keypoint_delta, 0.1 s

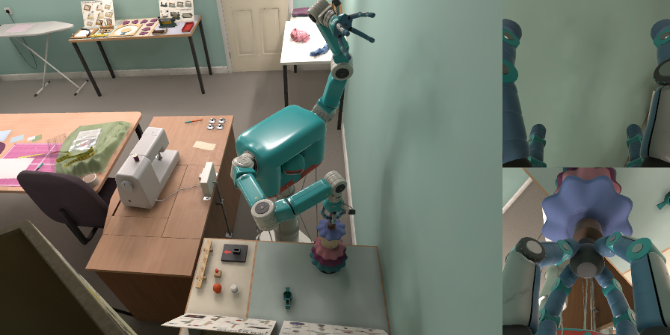R 218 1188 872, 2 100 -1, -100 2 4, 23, tips 0 -18 122, 19 0 122, 0 18 122, -17 0 122. L 309 527 1117, 51 13 -85, -73 -46 -51, 126, tips 0 73 123, 73 0 123, 0 -73 123, -73 0 123. Base. Camera 2326, -8 70 71, 99 11 0

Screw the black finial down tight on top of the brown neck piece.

R501507500483501502512500501t500524485i471501481m500467477r531501478 L500500500 B500500500
